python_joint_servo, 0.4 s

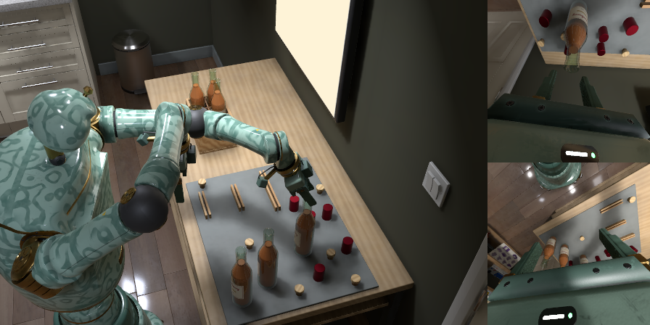R joints 135 5 -96 98 159 -101 119, 346 45 1180, 0 0 -100, 0 100 0, 110. L joints 94 8 -71 57 86 -100 77, 694 71 1089, 50 0 -87, 0 100 0, 46. Torso joints 333. Base. Camera 499 -907 2161, 1 72 -69, 100 -2 -1
right.servo_j([2.358, 0.096, -1.677, 1.709, 2.766, -1.760, 2.083])
right.gripper.move(0.110)
left.servo_j([1.646, 0.136, -1.239, 0.993, 1.505, -1.745, 1.340])
left.gripper.move(0.046)
torso.move(0.333)
base.move(0.000, 0.000, 0.000)

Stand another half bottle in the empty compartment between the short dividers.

left.servo_j([1.580, 0.153, -1.260, 1.030, 1.442, -1.686, 1.347])
